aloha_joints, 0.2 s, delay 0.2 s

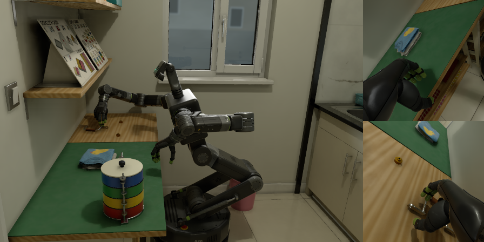R joints 92 49 -55 89 102 -84 -40, 573 -211 41, 0 -1 -100, 21 98 -1, 53, tips 15 14 125, 23 83 125, 6 81 125, -10 40 66, -21 39 60. L joints 96 146 -71 133 132 -64 -46, 228 434 65, 1 -1 -100, -87 50 -1, 50, tips 15 -15 125, 21 -79 126, 4 -80 125, -13 -79 122, -27 -82 109. Torso joints 92. Base. Camera 351 1774 700, -14 -94 -31, -99 14 3
[1.681, 2.540, -1.241, 2.318, 2.299, -1.115, -0.811, 0.52, 0.015, -0.015, 0.125, 0.021, -0.079, 0.126, 0.004, -0.080, 0.125, -0.013, -0.079, 0.122, -0.027, -0.082, 0.109, 1.604, 0.855, -0.956, 1.558, 1.785, -1.467, -0.698, 0.55, 0.015, 0.014, 0.125, 0.023, 0.083, 0.125, 0.006, 0.081, 0.125, -0.010, 0.040, 0.066, -0.021, 0.039, 0.060, 0.092, 0.000, 0.000, 0.000]

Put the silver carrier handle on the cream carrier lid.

[1.681, 2.540, -1.241, 2.318, 2.299, -1.115, -0.811, 0.52, 0.015, -0.015, 0.125, 0.021, -0.079, 0.126, 0.004, -0.079, 0.125, -0.013, -0.080, 0.122, -0.027, -0.081, 0.109, 1.569, 0.864, -0.958, 1.567, 1.774, -1.442, -0.715, 0.26, 0.015, 0.028, 0.124, 0.023, 0.068, 0.126, 0.006, 0.068, 0.125, -0.010, 0.040, 0.066, -0.021, 0.039, 0.060, 0.092, 0.000, 0.000, 0.000]
